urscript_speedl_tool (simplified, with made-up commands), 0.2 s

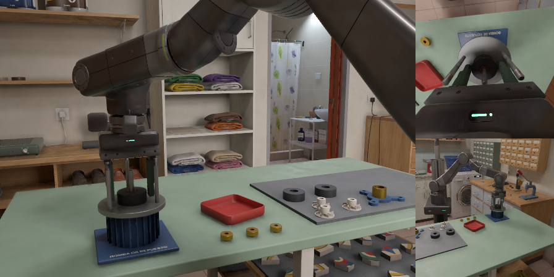R -155 210 668, 0 100 0, -94 0 -35, 66. Camera 318, 0 16 99, 100 1 0

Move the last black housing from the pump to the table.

speedl(in_tool([-0.005, -0.002, 0.003, 0.00, 0.00, 0.00]), a=5)
rq_move(114)
